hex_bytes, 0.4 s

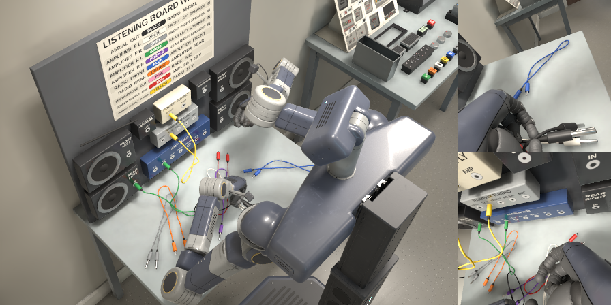R 66 1292 1114, -31 43 -85, -55 65 53, 13, tips 18 27 106, 17 66 108, 7 43 74, -10 40 66, -21 39 60. L 67 1470 945, 16 99 -6, -38 1 -93, 0, tips 18 -36 106, 19 -51 108, 7 -45 63, -10 -43 56, -22 -42 51. Base. Camera 1571, 2 79 62, 100 -2 0

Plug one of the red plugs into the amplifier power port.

800800800800800800DE6800800800800800800800800800800800800800800800714C636E87D87F48C3FFF80D7A37BE81A8447BE800800800800800800800800800800800800
